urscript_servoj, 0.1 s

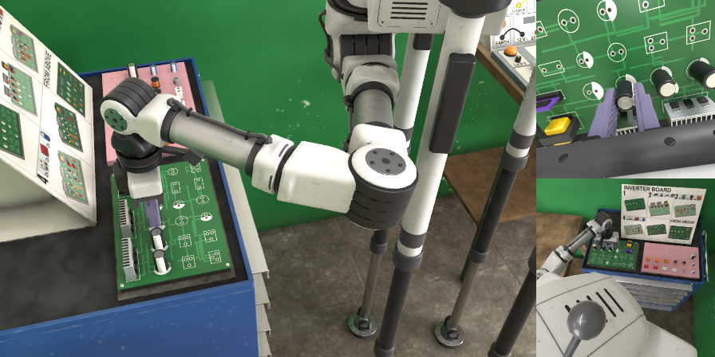R joints -97 92 81 117 -96 -96 -39, 577 273 1010, 1 0 -100, -32 95 0, 21. Torso joints 687. Base. Camera 308 914 1732, 8 -71 -70, -100 -10 -2
servoj([-1.7010, 1.6096, 1.4170, 2.0403, -1.6693, -1.6835, -0.6727])
rq_move(207)
set_torso([0.687])
set_base([0.000, 0.000, 0.0000])

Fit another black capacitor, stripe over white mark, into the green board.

servoj([-1.7004, 1.6079, 1.4193, 2.0409, -1.6668, -1.6822, -0.6731])
rq_move(255)
